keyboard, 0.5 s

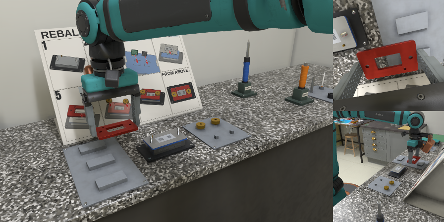R -126 258 525, -1 100 0, -87 -1 -49, 92. Camera 1228, -1 40 92, 100 3 0

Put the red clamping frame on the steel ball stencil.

> d86 r3 s1 x10
